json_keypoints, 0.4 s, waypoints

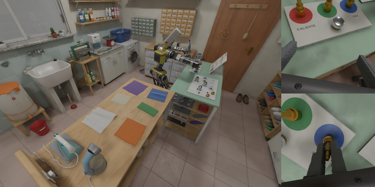R 420 -390 935, 16 -4 -99, -27 -96 0, 11. L 519 -142 952, -11 -77 -63, -99 14 0, 110. Base. Camera -1332 -1322 1797, 44 64 -63, 83 -56 1
{"right": {"points": [400.8, -384.2, 1053.3, 424.4, -374.5, 935.0, 416.1, -404.6, 935.0]}, "left": {"points": [532.7, -49.6, 1027.2, 454.9, -132.5, 951.6, 583.6, -151.3, 951.6]}, "base": [0.0, 0.0, 0.000]}

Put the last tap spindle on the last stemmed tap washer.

{"right": {"points": [400.9, -384.3, 1044.4, 424.2, -375.9, 926.1, 416.6, -403.2, 926.1]}, "left": {"points": [532.6, -49.6, 1027.3, 454.8, -132.4, 951.6, 583.5, -151.2, 951.7]}}
